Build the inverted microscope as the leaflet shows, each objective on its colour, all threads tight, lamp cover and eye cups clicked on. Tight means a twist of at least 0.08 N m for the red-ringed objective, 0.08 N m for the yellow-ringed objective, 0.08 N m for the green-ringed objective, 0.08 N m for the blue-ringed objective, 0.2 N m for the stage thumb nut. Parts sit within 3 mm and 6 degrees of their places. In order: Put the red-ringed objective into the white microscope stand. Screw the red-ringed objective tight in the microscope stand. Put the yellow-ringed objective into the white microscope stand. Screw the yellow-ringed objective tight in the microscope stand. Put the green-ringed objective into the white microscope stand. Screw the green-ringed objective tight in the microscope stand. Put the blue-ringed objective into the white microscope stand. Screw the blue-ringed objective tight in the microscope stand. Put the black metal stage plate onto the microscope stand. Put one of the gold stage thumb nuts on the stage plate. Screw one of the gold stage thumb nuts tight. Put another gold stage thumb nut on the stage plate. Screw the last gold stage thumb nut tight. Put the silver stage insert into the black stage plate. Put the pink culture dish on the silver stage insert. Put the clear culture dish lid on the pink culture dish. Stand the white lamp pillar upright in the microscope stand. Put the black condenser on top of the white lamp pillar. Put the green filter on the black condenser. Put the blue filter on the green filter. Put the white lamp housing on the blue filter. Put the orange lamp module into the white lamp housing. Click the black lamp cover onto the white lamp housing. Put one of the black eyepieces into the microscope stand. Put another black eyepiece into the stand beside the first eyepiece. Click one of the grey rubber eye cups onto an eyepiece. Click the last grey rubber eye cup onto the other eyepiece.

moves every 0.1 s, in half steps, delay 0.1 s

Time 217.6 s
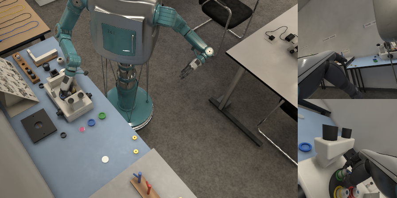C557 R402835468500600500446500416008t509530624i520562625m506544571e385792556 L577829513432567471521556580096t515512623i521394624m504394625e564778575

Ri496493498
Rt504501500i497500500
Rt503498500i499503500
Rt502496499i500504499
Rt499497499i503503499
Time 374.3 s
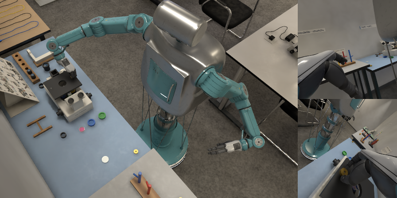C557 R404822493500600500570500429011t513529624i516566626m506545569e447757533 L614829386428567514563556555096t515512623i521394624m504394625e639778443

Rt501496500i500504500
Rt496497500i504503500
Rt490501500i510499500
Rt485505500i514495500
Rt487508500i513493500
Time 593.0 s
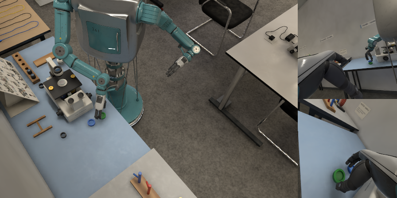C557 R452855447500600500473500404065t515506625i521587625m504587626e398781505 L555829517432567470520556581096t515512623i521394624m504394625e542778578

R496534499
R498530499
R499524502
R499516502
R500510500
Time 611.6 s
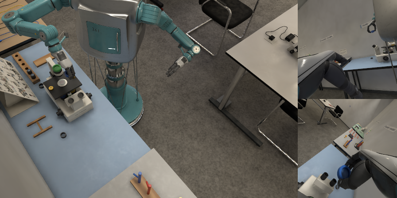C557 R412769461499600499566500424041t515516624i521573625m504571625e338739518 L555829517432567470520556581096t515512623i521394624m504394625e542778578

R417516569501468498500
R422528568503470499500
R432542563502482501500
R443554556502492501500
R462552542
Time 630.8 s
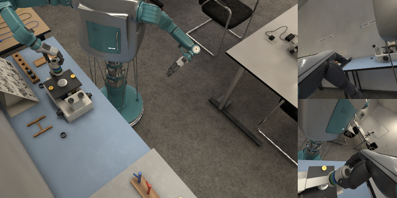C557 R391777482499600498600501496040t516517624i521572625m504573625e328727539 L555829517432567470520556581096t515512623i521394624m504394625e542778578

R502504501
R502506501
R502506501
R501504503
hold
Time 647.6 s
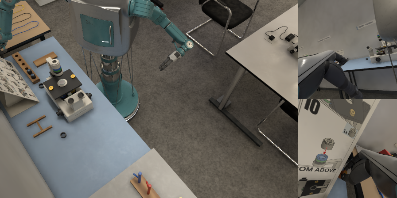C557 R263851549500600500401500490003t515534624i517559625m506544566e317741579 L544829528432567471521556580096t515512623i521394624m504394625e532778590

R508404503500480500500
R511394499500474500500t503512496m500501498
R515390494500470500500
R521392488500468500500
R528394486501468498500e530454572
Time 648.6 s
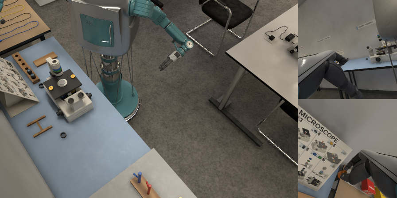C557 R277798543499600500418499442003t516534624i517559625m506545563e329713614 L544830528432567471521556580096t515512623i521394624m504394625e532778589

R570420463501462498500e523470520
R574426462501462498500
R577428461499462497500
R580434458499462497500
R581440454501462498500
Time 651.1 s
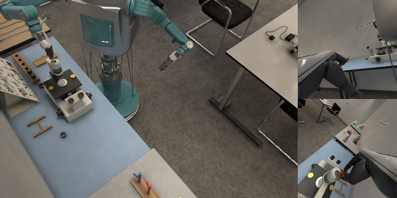C557 R390765481499600501557501418003t516534624i517559625m506545563e324745542 L544829528432567471521556580096t515512623i521394624m504394625e532778590

R503504499
R500500500
hold
hold
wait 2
R499502502498500499500
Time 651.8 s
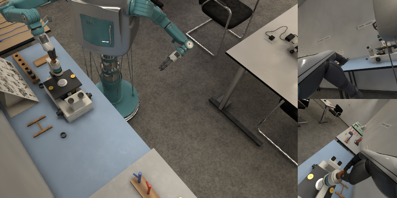C557 R391766481499600501558501419003t516534624i517559625m506545563e325746542 L544829528432567471521556580096t515512623i521394624m504394625e532778590

R499506504495500496500
R499510504493500496500
R499510502
R500510500498500499500
R501510498
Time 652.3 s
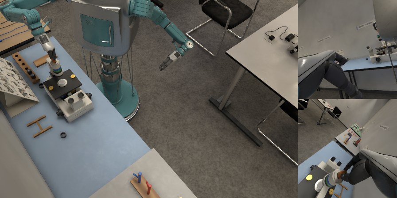C557 R391768481501600497558497419003t516534624i517559625m506545563e324747545 L544829528432567471521556580096t515512623i521394624m504394625e532778590

R500508500
R498510499
R498510499
R500510500
R500510500
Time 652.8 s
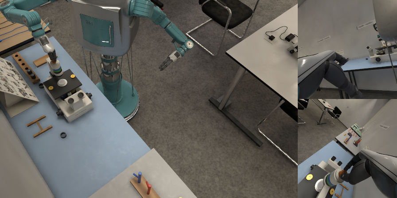C557 R391771481501600497558497419003t516534624i517559625m506545563e323748546 L544829528432567471521556580096t515512623i521394624m504394625e532778590

R500512500
R500510500
R500508500
R500506500
hold
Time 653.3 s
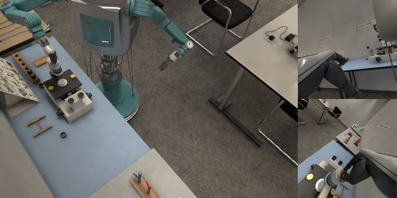C557 R391773481501600497558496419003t516534624i517559625m506545563e324749547 L544829528432567471521556580096t515512623i521394624m504394625e532778590

hold
R500500500
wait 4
Rt503511497i501488496
Rt501506498i500493498
Rt500501500i500499500
Rt500499500i501501500
Rt500499500i501502500
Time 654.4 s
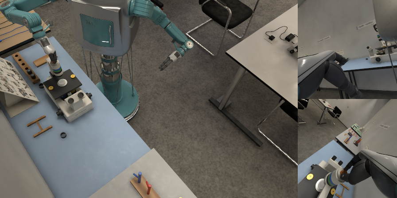C557 R391773481501600497559497419004t516533624i516560626m506545563e324749547 L544829528432567471521556580096t515512623i521394624m504394625e532778590

Rt500498500i500502500
Rt500497500i500502500
Rt499492500i499507500m500500502
Rt499494500m500499507
Rm500500506
Ri499502500m500500506
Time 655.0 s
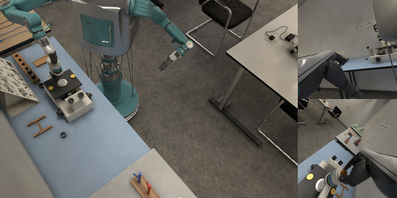C557 R391773481501600497558497419015t516526624i516567626m506544567e324749547 L544829528432567471521556580096t515512623i521394624m504394625e532778590

Rm500501503
Rm500500502
Rm500500502
hold
Rm500500502
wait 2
R501480498m500499501
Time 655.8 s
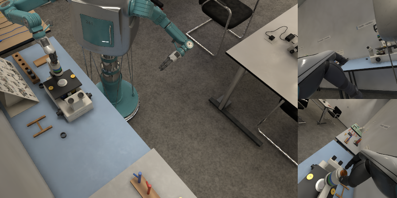C557 R391773481501600497558497419016t515525624i515568626m506545573e324749547 L544829528432567471521556580096t515512623i521394624m504394625e532778590

R501460498
R501450498m500499501
R500452500
R501458503
R501468503
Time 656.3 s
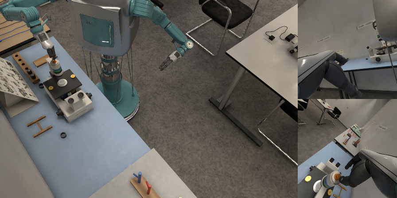C557 R391761481501600497558497419016t515525624i515568626m506544574e324744543 L544829528432567471521556580096t515512623i521394624m504394625e532778590

R502482501
R500494500
hold
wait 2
Rt500499500i500502500m500500501
Rt499491502i500511502m499501512
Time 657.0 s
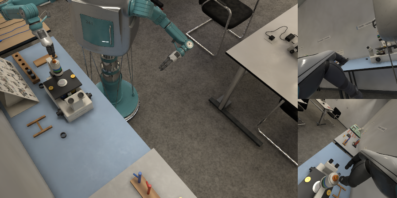C557 R391759481501600497558497419016t515525624i515569626m507543574e324743542 L544829528432567471521556580096t515512623i521394624m504394625e532778590

Rt499478502i502523501m498510532
Rt500468499i502528499m497539547
Rt501471497i502523498m497559539
Ri505517497m500546521
Rm501527503
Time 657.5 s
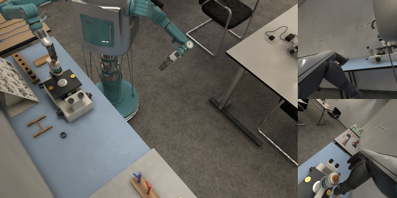C557 R391759481501600497558497419092t515491624i518602625m503594626e324743542 L544829528432567471521556580096t515512623i521394624m504394625e532778590

Ri503504499m501512499
Rm500508499
hold
hold
R480518485500494500500t500510501i500495501m500494500
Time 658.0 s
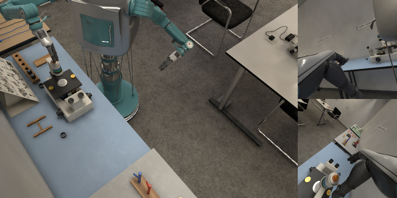C557 R391759481501600497558497419096t515488623i521606624m504606625e324743542 L544829528432567471521556580096t515512623i521394624m504394625e532778590

R460538469500488500500t500516501i500489501m500488500
R441556461500484500500t500515501i500488501m500488500
R430566457500480500500t500511500i500488500m500488500
R426572462500476500500i500495500m500495500
R423574472499474502500i500495500m500495500
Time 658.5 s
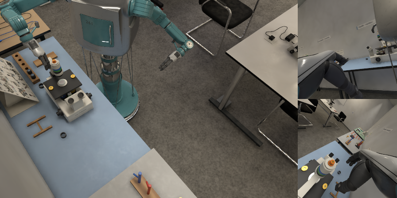C557 R376774472502600498571497430069t516506624i521590625m504591625e323748548 L544829528432567471521556580096t515512623i521394624m504394625e532778590

R422576488499474502500t500503500i500499500m500499500
R421576503501474503500t500507500i500496500m500498500
R424578518501474503500t499500500i500499500m500499500
R428580530499472502500t500504500i500496500m500497500
R434578545499472502500t500497500i500499500
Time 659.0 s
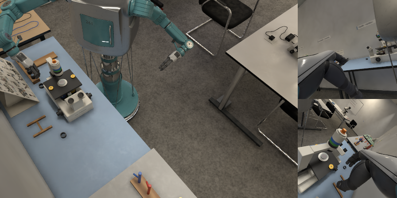C557 R356795474502600499586498449063t515510624i521587625m504588625e323753554 L544829528432567471521556580096t515512623i521394624m504394625e532778590

R441574556499472502500
R448572565501472503500
R456572574501472503500
R464572581501472503500t500499500
R473570584501474503500
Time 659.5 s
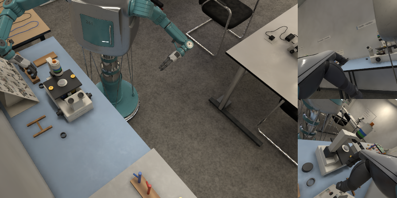C557 R343814492501600499596499472063t515508624i521586625m504586625e321755565 L544829528432567471521556580096t515512623i521394624m504394625e532778589

R486570584502474501500
R497570582502476501500e497494535
R514574577502478501500
R530576567501480503500
R549576548499488502500
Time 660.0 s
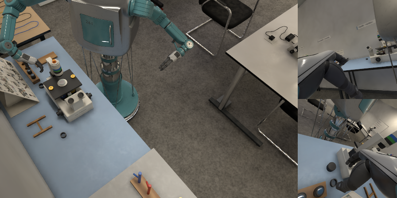C557 R344834513500600500600500493063t515508624i521586625m504586625e321755574 L544829528432567471521556580096t515512623i521394624m504394625e532778589

R561570527500496500500
R557560507
R542546493
R522526493
R508508496
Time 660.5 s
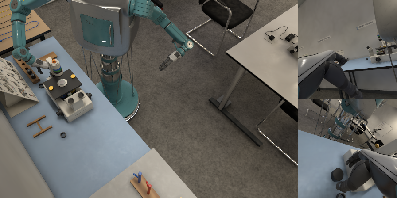C557 R356848515500600500600500495063t515508624i521586625m504586625e325764573 L544829528432567471521556580096t515512623i521394624m504394625e532778589

hold
hold
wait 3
R508520503
R514540503
R512544502
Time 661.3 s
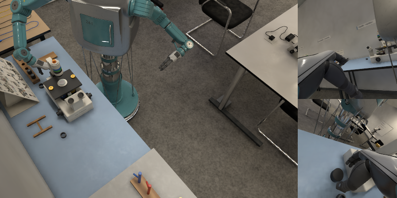C557 R357851515500600500600500495063t515508624i521586625m504586625e327766572 L544829528432567471521556580096t515512623i521394624m504394625e532778589

R506538500
R502534501
R499530502
R499522502
R500516500
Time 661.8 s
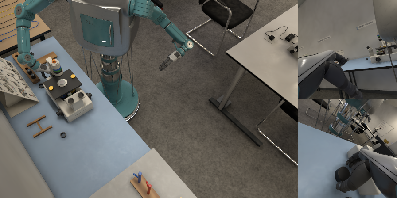C557 R358860515500600500600500495063t515508624i521586625m504586625e330771570 L544829528432567471521556580096t515512623i521394624m504394625e532778589

R500510500
hold
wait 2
Rt500505500i500495500m500495500
hold
Rt500505500i500495500m500495500
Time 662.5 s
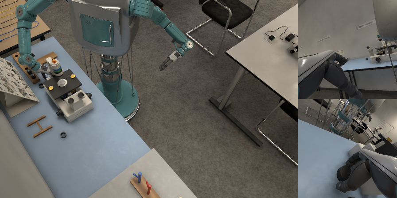C557 R358862515500600500600500495059t515509624i521584625m504584625e331772570 L544829528432567471521556580096t515512623i521394624m504394625e532778589

Rt500504500i500495500m500495500
Rt500504500i500495500m500495500
Rt500504500i500495500m500495500
Rt500504500i500495500m500495500
Rt500504500i500495500m500495500
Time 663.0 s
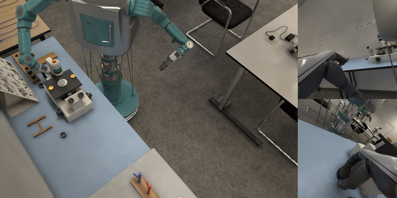C557 R358862515500600500600500495046t515516624i521577625m504577625e331772570 L544829528432567471521556580096t515512623i521394624m504394625e532778589

Rt500504500i500495500m500495500
Rt500499500i500498500m500500499
Rt500512498i500493499m500497499
Rt501525495i500486497m500493498
Rt503534490i499480494m500489497
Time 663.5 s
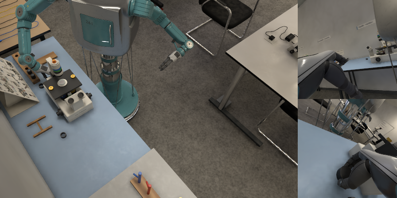C557 R358862515500600500600500495040t515518624i521573626m504574625e331772570 L544829528432567471521556580096t515512623i521394624m504394625e532778589

Ri499480494
Rt503532490i499478493m500486496
R500496500
R498484499
R494470500
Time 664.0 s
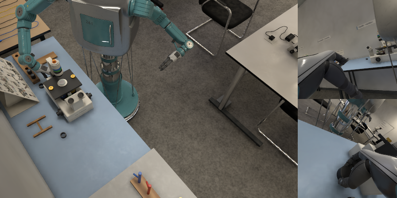C557 R358860515500600500600500495038t516519624i521572625m503573625e330771570 L544829528432567471521556580096t515512623i521394624m504394625e532778589

R475458493
R456450487500502500500
R443436481500504500500
R438422477500506500500
R442410472500506500500e473450499
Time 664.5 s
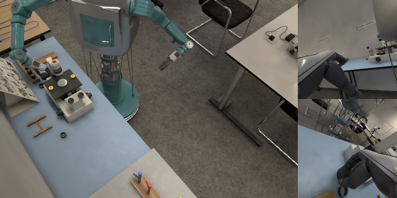C557 R346845512499600500600501492038t516519624i521572625m503573625e325763571 L544829528432567471521556580096t515512623i521394624m504394625e532778589

R453404471500506500500
R465400467500508500500
R476398464500508500500
R484398465501506498500
R493398466501506498500
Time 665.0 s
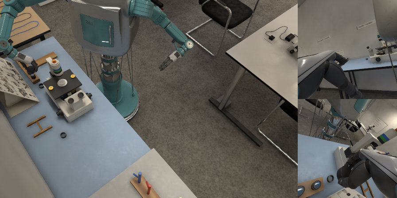C557 R338818503500600500599500486038t516519624i521572625m503573625e320752570 L544829528432567471521556580096t515512623i521394624m504394625e532778590

R503398467500508500500
R513398468500508500500
R524398468500508500500
R534400467500508500500
R543404468500508500500e498482470
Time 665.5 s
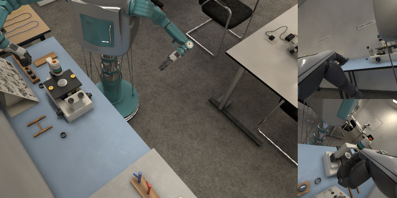C557 R342791494499600500598501479038t516519624i521572625m503573625e318746566 L544829528432567471521556580096t515512623i521394624m504394625e532778590

R551410469501506498500e501484460
R562416468501506498500
R572420470500508500500
R581432475500508500500
R586446477500508500500t501533490i499479494m501487496
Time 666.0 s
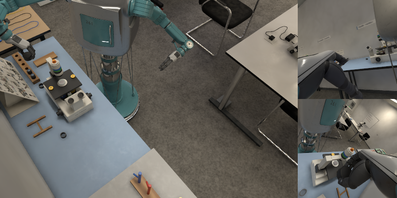C557 R359769486499600500596501473038t516519624i521572625m503573625e319743555 L544829528432567471521556580096t515512623i521394624m504394625e532778590

R594462477501506498500
R600476479501506498500
R601496484500506500500
R593516487498506499500
R570528492499504497500
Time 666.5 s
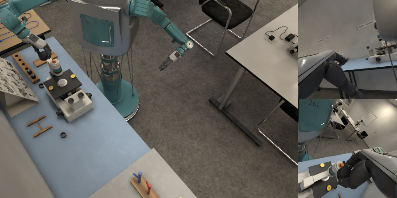C557 R385765481499600500594501467038t515519624i521572625m504574625e326746540 L544830528432567471521556580096t515512623i521394624m504394625e532778590

R543534498
R519524500
R506508500
hold
hold
hold
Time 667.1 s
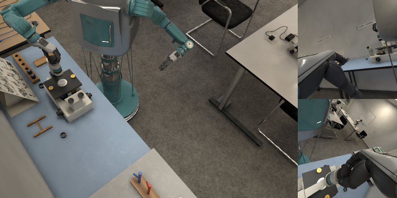C557 R391769481500600500594500467038t515519624i521572625m504574625e327749538 L544829528432567471521556580096t515512623i521394624m504394625e532778590

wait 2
R501502498508502501500
R503502492523502500500
R503504491528500499500
R504506495522500499500
R503506499511500499500
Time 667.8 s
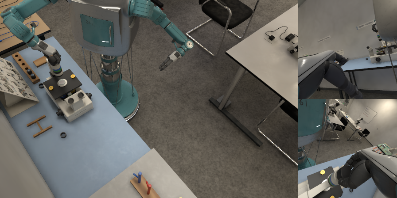C557 R391770480500599516594505466038t515519624i521572625m504574625e331749533 L544830528432567471521556580096t515512623i521394624m504394625e532778589

R502506501t503533490
R501504503
R501502504
R500500506498500499500
R500502506494500500500
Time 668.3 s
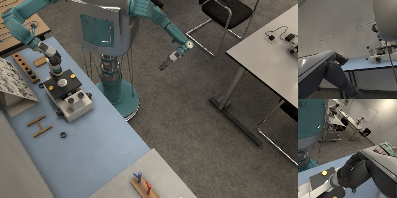C557 R391771481501598518594505466038t515519624i521572625m504573625e331749533 L544829528432567471521556580096t515512623i521394624m504394625e532778589

R500502506487500500500e487498519
R499504508481500500500
R499506508480500502500
R500506506482500502500
R501504504487500500500
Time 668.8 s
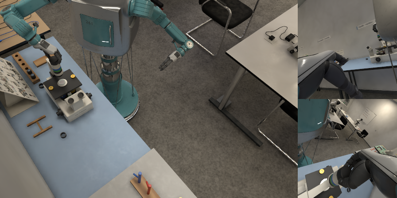C557 R391772482499600503594501466038t515519624i521572625m504573625e327749539 L544829528432567471521556580096t515512623i521394624m504394625e532778590

R499506502
R500506500498500499500
R500506500
R500506500
hold
hold
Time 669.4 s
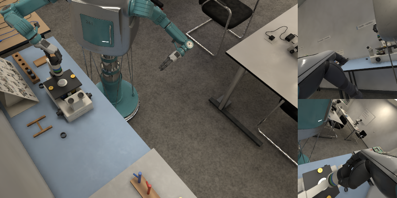C557 R391773482500600499594500466038t515519624i521572625m504574625e327750541 L544830528432567471521556580096t515512623i521394624m504394625e532778590

hold
hold
hold
R498504499
R497504501
hold
R495502502
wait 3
Rt502517497i499489498m501493499
Rt500501500i500499500m500499500
Rt500499500i500501500m500501500
Rt500499500i500501500m500502500
Rt500499500i500502500m500502500
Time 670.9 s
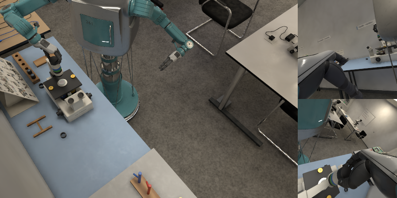C557 R391773483500600499594500466041t515517625i521573625m504575626e326750541 L544829528432567471521556580096t515512623i521394624m504394625e532778590

Rt500498500i500502500m500502500
Rt500492500i500509500m500508500
Rt500490499i500513499m500513499
Rt500493500i500510500m500510500
Ri500504500m500503500
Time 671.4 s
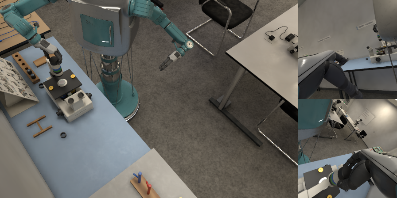C557 R391773483500600500594500466060t515510624i521584625m504586625e326750541 L544829528432567471521556580096t515512623i521394624m504394625e532778590

Rm501498500
hold
Ri500499500
Rm500499500
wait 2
R500486500
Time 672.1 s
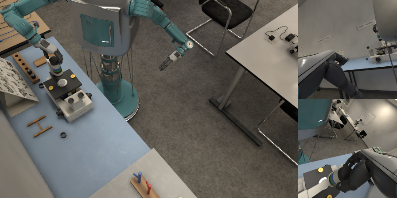C557 R391773483500600500594500466062t515508625i521586625m504585625e326750541 L544829528432567471521556580096t515512623i521394624m504394625e532778590

R500472500
R496462499
R486458497
R463454496500498500500
R438458496
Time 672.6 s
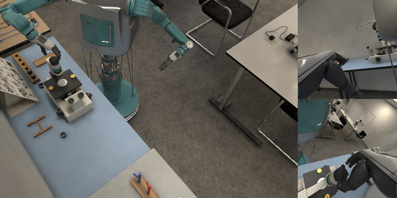C557 R387764482500600500594500466062t515508625i521586625m504585625e325746540 L544829528432567471521556580096t515512623i521394624m504394625e532778590

R417480497500496500500
R407510500500494500500
R411542508500492500500
R421564515499492502500
R431578523499492502500
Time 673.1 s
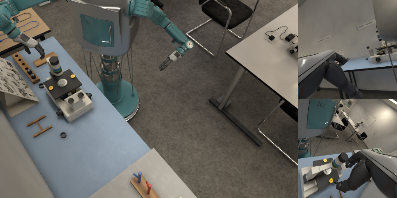C557 R365768484500600499596500472062t515508625i521586625m504585625e321745551 L544829528432567471521556580096t515512623i521394624m504394625e532778589

R440584528502492501500e488508553
R447588531502490501500e491504545
R451588532499490502500
R456590536499492502500
R457590538500492500500
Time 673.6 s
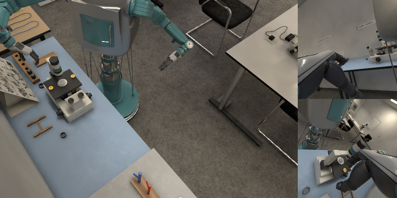C557 R351792492500600500598500480062t515508625i521586625m504585625e319747564 L544829528432567471521556580096t515512623i521394624m504394625e532778590

R458590536500490500500
R456588536500490500500
R457588538501492503500
R458590543501492503500
R459590545500492500500
